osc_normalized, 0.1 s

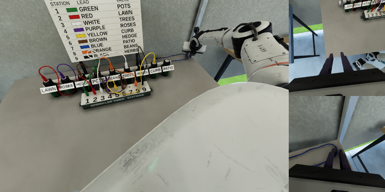R 509 -822 24, 40 -54 -75, -80 -59 0, 20. L 428 367 270, 31 -15 -94, -43 -90 0, 32. Base. Head -41 50. Camera 128 -51 495, 48 -43 -76, -66 -75 0

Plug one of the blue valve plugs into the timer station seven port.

[0.008, -0.010, -0.017, 0.000, 0.000, 0.000, 0.69, 0.000, 0.000, 0.000, 0.000, 0.000, 0.000, 0.51, 0.000, 0.000, 0.000, 0.000, 0.000]
